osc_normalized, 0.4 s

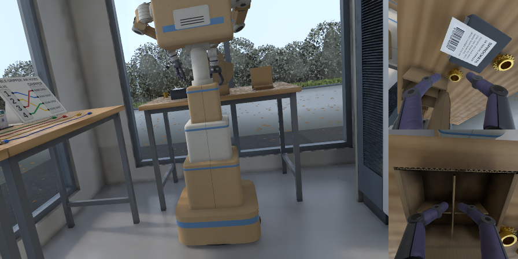R 333 -62 880, 2 2 -100, -1 100 2, 18, tips 0 -18 145, 0 17 146. L 392 180 962, 10 -24 -97, 87 48 -3, 50, tips 0 34 146, 0 -33 147. Base. Camera -1691 -174 1004, 97 15 -20, 12 -98 -13

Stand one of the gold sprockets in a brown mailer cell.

[-0.086, -0.317, 0.412, 0.010, -0.047, 0.143, 0.65, 0.000, 0.000, 0.000, 0.000, 0.000, 0.000, 0.244, -0.354, -0.234, -0.065, -0.065, -0.441, 0.20, 0.000, 0.000, 0.000, 0.000, 0.000, 0.000, 0.000, 0.000, 0.000]
